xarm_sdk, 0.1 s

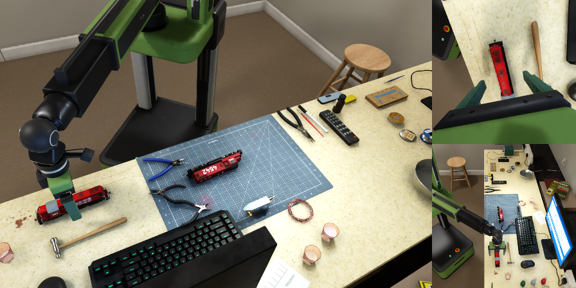R 750 97 42, 0 0 -100, 70 71 0, 98. Camera 1092 561 829, -64 -15 -75, -30 95 7
arm.set_servo_cartesian([749.7, 97.1, 41.7, -179.9, 0.0, 135.2])
arm.set_gripper_position(758)

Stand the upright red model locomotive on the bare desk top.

arm.set_servo_cartesian([749.9, 97.0, 41.7, -180.0, 0.1, 135.3])
arm.set_gripper_position(845)
